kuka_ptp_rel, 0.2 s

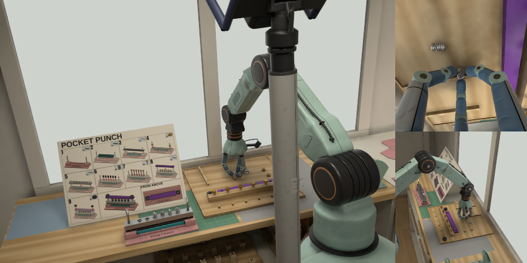R joints 4 48 84 1 45 -130, 580 -41 32, 0 0 -100, -57 82 1, 19, tips 0 -18 146, 15 9 146, -15 9 146. Torso joints 322. Base. Camera -601 646 787, 84 -38 -38, -44 -90 -7

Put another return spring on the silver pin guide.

GRIP(12.5)
SET_thumb({thumb_x 0.0, thumb_y 5.1, thumb_z 0.0})
SET_index({index_x -4.2, index_y -2.0, index_z 0.0})
SET_middle({middle_x 3.3, middle_y -2.0, middle_z -0.1})
